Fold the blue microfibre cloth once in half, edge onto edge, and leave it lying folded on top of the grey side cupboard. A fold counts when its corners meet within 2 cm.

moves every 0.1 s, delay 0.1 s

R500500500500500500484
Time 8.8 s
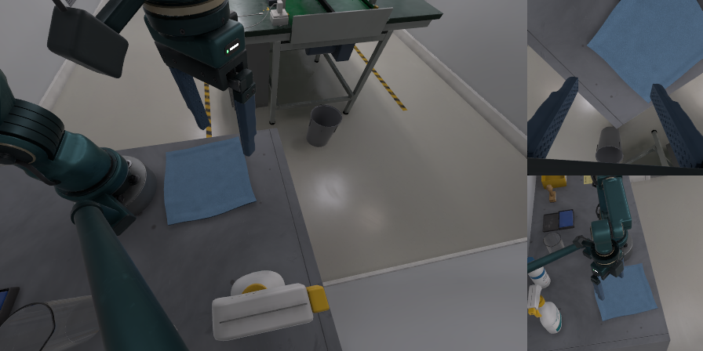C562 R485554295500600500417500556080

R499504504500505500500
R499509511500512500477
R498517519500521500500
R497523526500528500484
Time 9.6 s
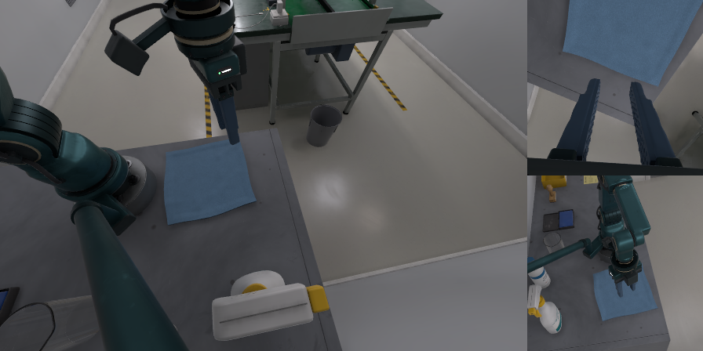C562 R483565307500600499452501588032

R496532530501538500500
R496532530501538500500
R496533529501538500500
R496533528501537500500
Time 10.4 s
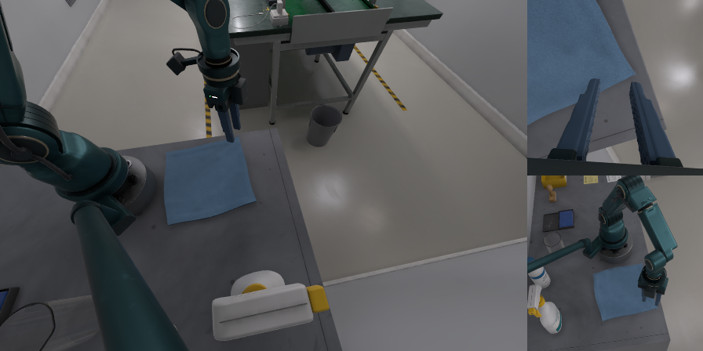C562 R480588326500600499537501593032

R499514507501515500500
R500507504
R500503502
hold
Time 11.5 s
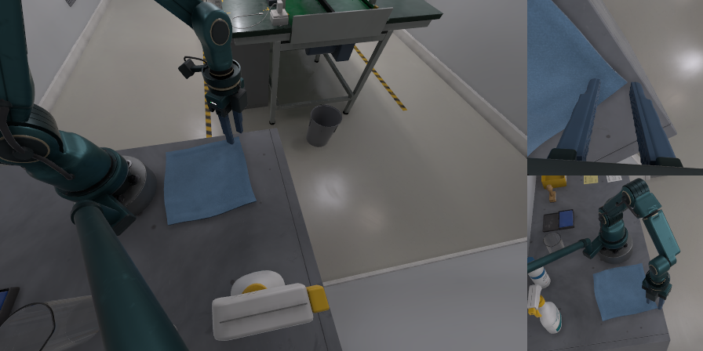C562 R480593328500600500548500588032

R500507502500497499500
R500507501
R501507501
R501507500
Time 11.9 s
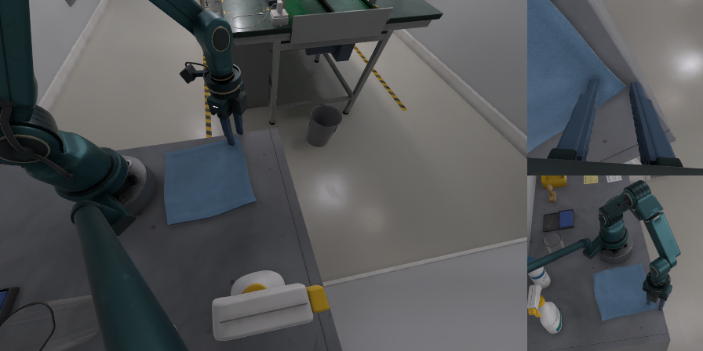C562 R480595329501600500546500589032

R500507500
R500499500
hold
hold
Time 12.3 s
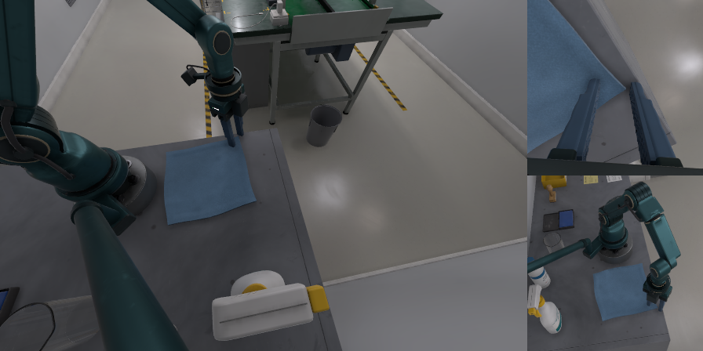C562 R480596329500600500545500589032

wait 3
R500501500
R500502500500500500497
R499502498
R498502496500500500497
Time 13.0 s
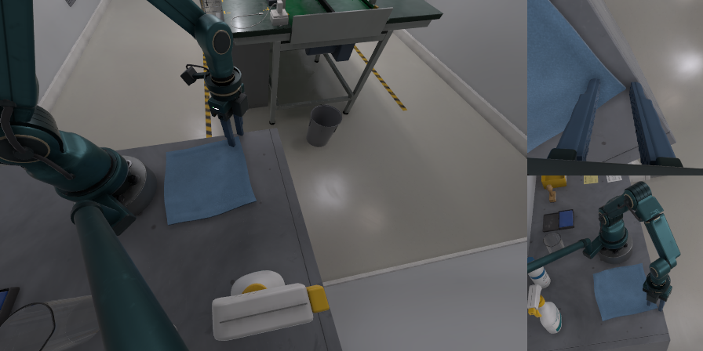C562 R480596329501600500545500589030

R497501494
R497501494500500500497
R497501494
R497502494500500500497
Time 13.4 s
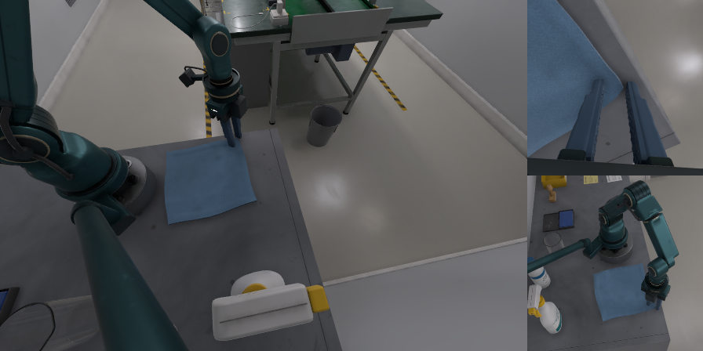C562 R480596327501600500545500589023

hold
R498501497500500500497
hold
R500501499500500500497
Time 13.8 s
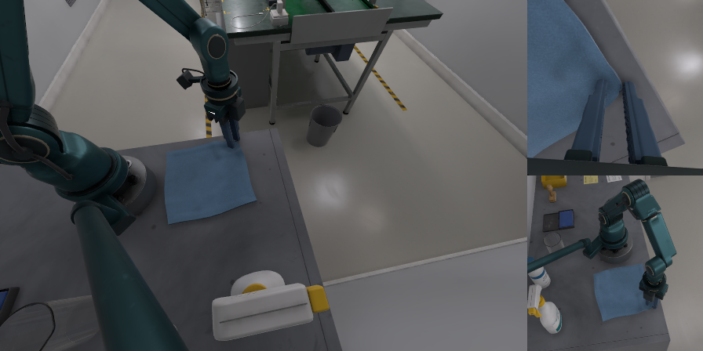C562 R479596326501600500545500589017

hold
R500501500500500500497
hold
R500502500500500500497
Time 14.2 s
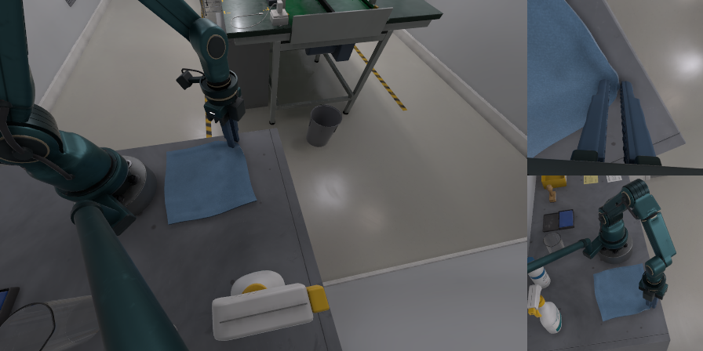C562 R479596326501600500545500589011

hold
R500501500500500500497
hold
hold
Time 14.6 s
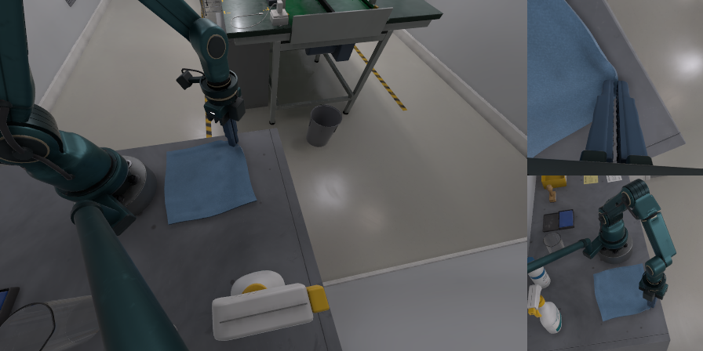C562 R479596326501600500545500589003

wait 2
R496494494500505501500
R493486488500511502500
R489478481500516503500
R487474478499519503500
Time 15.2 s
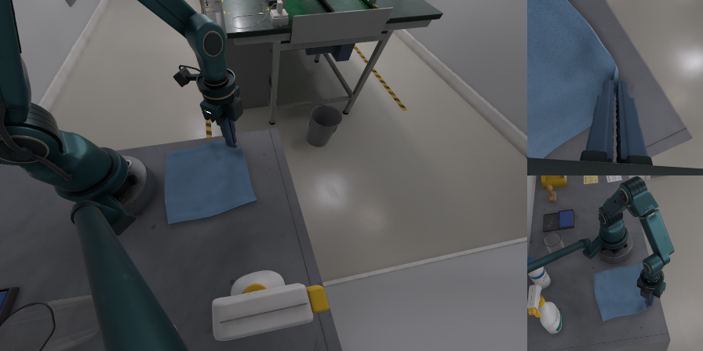C562 R478593323499600500551500586003

R485475476499521503500
R485477476498522503500
R484480476498522503500
R483482478497521503500
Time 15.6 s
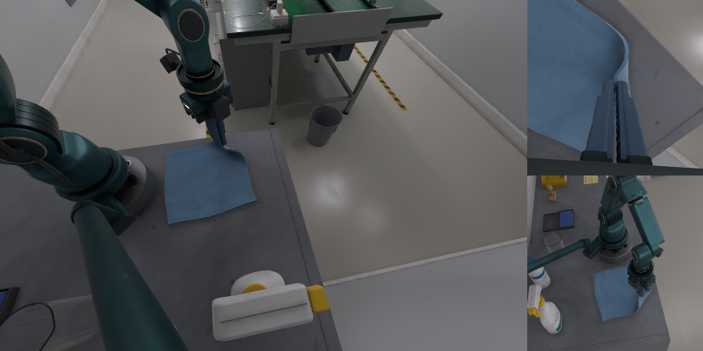C562 R473584315496600500571503571002

R480484481497521504500
R478485485497521504500
R476486488497521504500
R473488491497521504500
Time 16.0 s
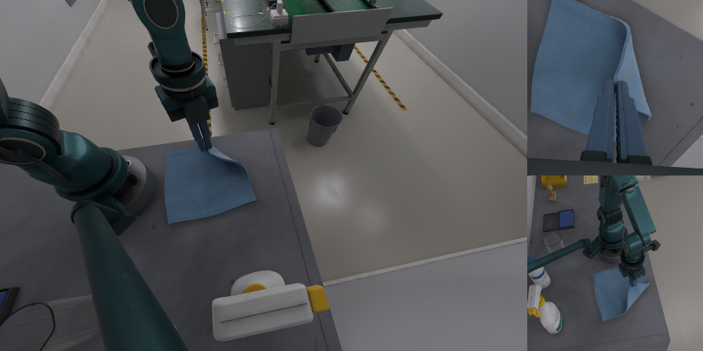C562 R465578309491600498587508548002

R470492494496521504500
R468496497496521504500
R467500500495521504500
R467504503495521505500
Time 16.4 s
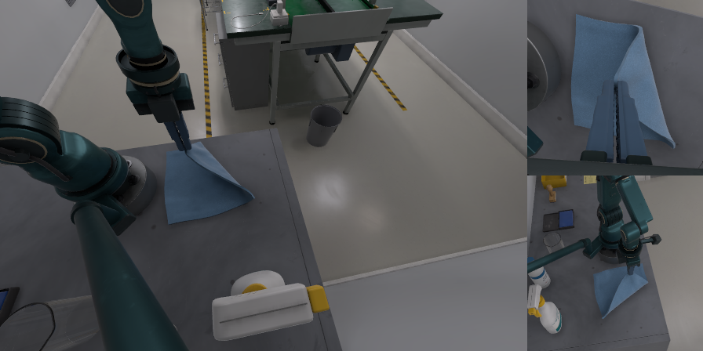C562 R454576307487599496596514524002

R468508507495521505500
R470510510495521505500
R473510513495521505500
R476510515495519505500
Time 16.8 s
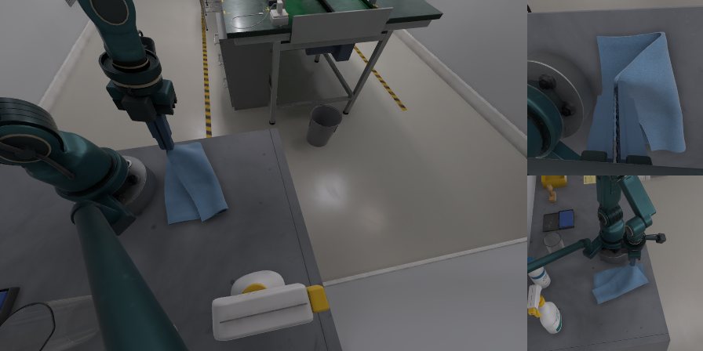C562 R444579310480598494598520499002

R484507511496514503500
hold
hold
hold
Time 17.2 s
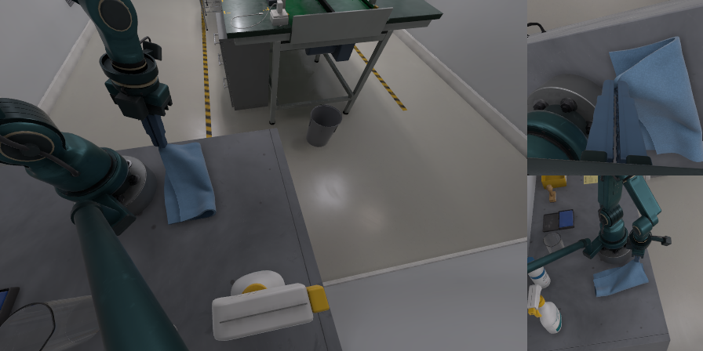C562 R440581313477597493597522487002

hold
R495504508
R491507513
R491507512
R495504507
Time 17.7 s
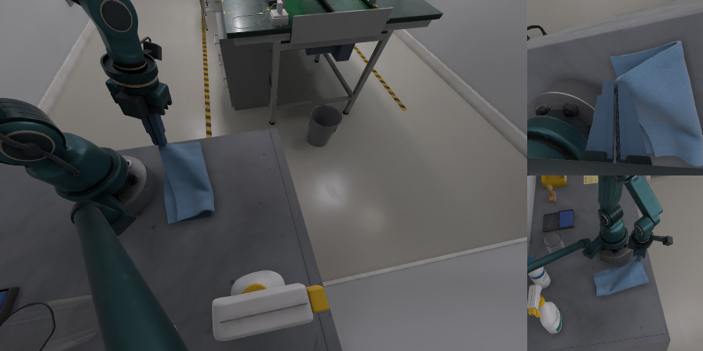C562 R439582315477597493597522487002

hold
hold
hold
hold
R498502503501506501500
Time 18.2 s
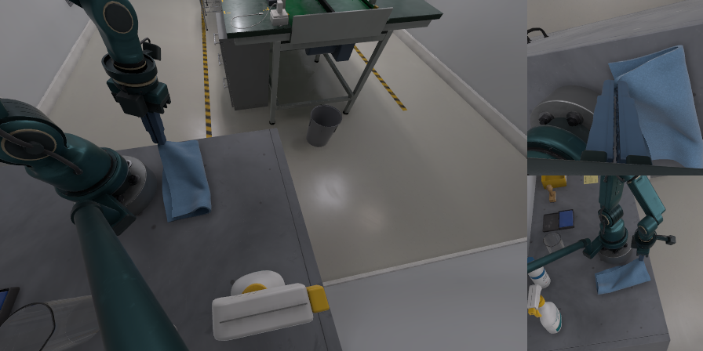C562 R437583317477597494597522487002

R496505505501512501500
R495509504500517500500
R495512500500519500500
R495514498500520500500
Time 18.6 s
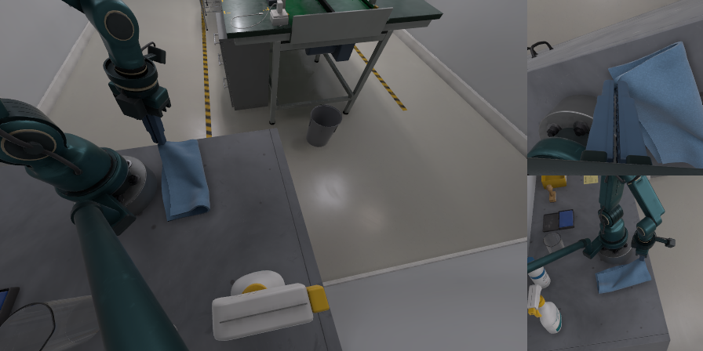C562 R436585318476597497594523474002

R495514497500519500500
R496510498500513500500
R498505499500507500500
hold
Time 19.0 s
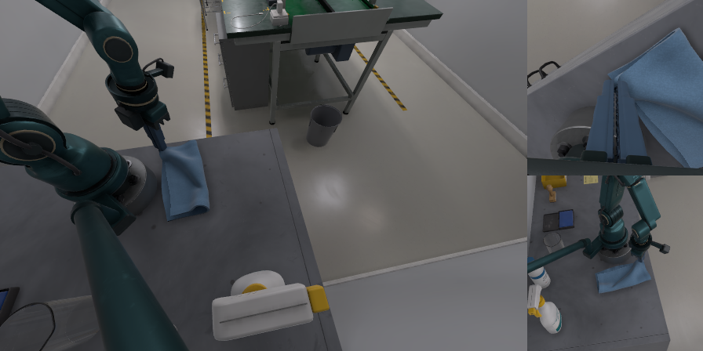C562 R435589317476597502587523456002

hold
hold
R500500500500500500526
hold
hold
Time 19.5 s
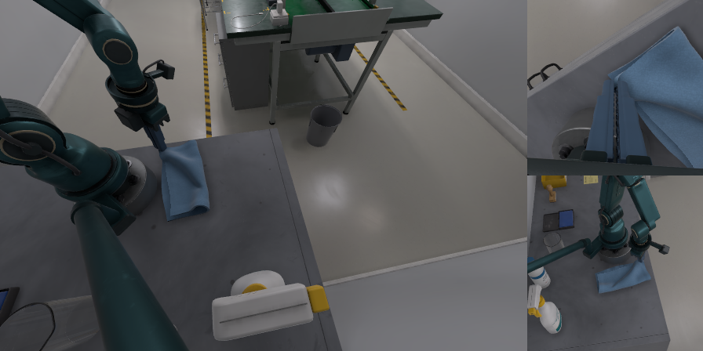C562 R434589317476597503586523455008

hold
R501494500500500500507
R504485499
R507470499500500500525
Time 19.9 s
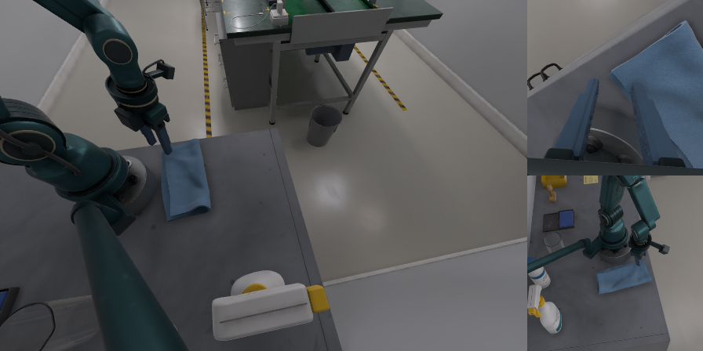C562 R434589317476597503586523455035

R508456499
R507447499500500500520
R505445499
R502456499
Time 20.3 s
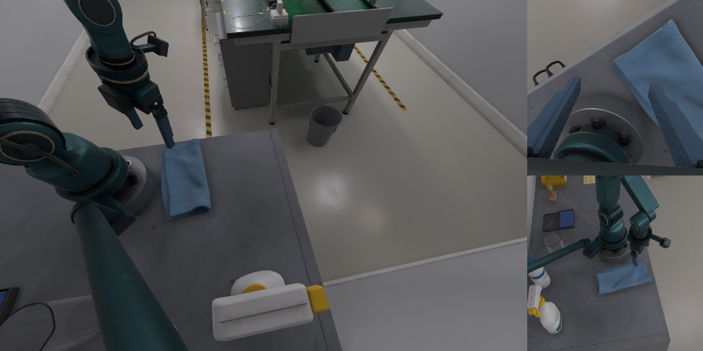C562 R437574317476597503586523455080

R500474499
hold
R500497500
hold
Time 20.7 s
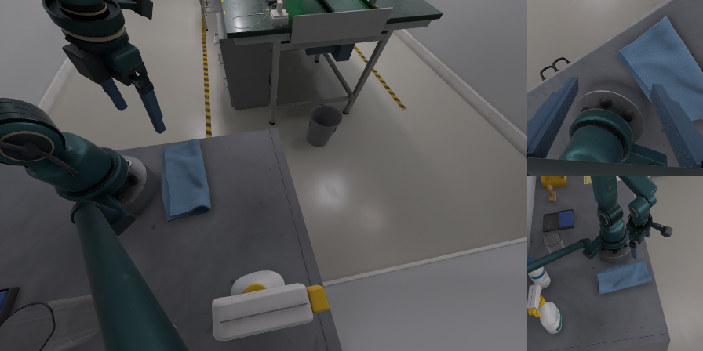C562 R437565317476597503586523455080

R500500500
hold
hold
hold
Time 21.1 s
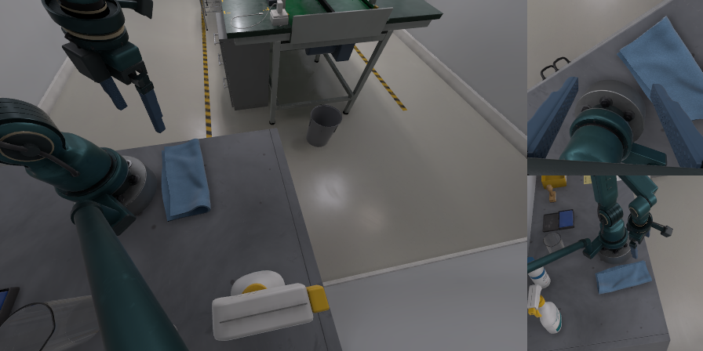C562 R438565317476597503586523455080

hold
hold
hold
hold
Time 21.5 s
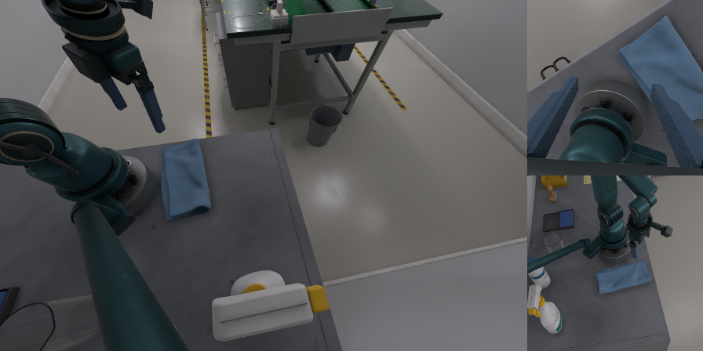C562 R437565317476597503586523455080

hold
hold
hold
hold
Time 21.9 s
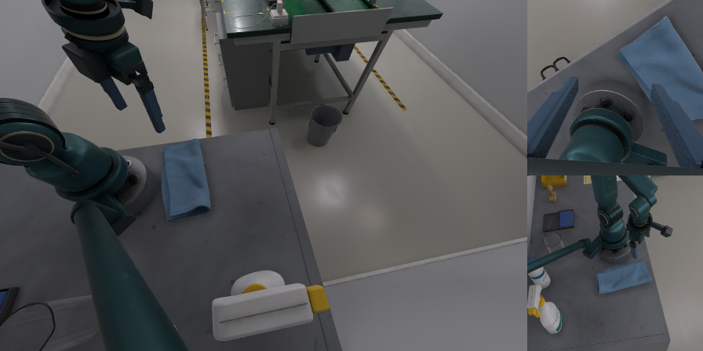C562 R437565317476597503586523455080

done
